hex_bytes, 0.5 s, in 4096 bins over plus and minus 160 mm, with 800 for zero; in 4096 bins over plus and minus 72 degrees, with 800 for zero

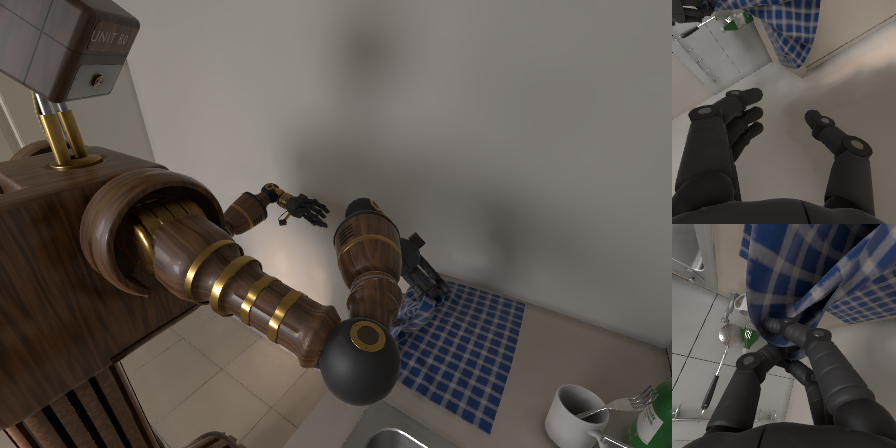R 208 455 555, 67 69 -26, 5 31 95, 0, tips 0 12 138, 23 -14 140, 0 20 152, -23 -13 139. L -58 507 1033, 85 27 -46, 4 82 56, 49, tips 0 34 145, 23 -32 147, 0 -32 147, -23 -33 147. Camera 1569, -1 45 89, 100 2 0

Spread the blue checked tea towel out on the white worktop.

8B7617B5C808B5B7D8FF28008008008008008008008008008008008008008008008008008009BF800800800800800800800800800800800800
